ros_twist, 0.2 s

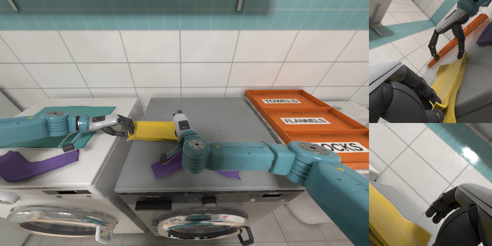R 596 26 43, 63 12 -77, 75 15 64, 57, tips 14 11 125, 21 83 125, 4 83 126. L 582 235 23, 22 -49 -85, -35 77 -53, 7, tips 15 -37 123, 21 -57 126, 4 -60 125. Base. Head 0 40. Camera 210 0 391, 76 0 -65, 0 -100 0

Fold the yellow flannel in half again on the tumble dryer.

right_twist: {linear: {x: 0.000, y: 0.000, z: 0.000}, angular: {x: 0.00, y: 0.00, z: 0.00}}
right_gripper: {position: 0.060}
right_thumb: {thumb_x: 0.000, thumb_y: 0.000, thumb_z: 0.000}
right_index: {index_x: 0.000, index_y: 0.000, index_z: 0.000}
right_middle: {middle_x: 0.000, middle_y: 0.000, middle_z: 0.000}
left_twist: {linear: {x: 0.008, y: 0.016, z: 0.004}, angular: {x: 0.02, y: 0.00, z: -0.02}}
left_gripper: {position: 0.043}
left_thumb: {thumb_x: 0.000, thumb_y: 0.030, thumb_z: 0.002}
left_index: {index_x: -0.001, index_y: -0.026, index_z: -0.004}
left_middle: {middle_x: 0.002, middle_y: -0.020, middle_z: 0.000}
cmd_vel: {linear: {x: 0.000, y: 0.000}, angular: {z: 0.00}}
head: {pan: 0.00, tilt: 0.00}
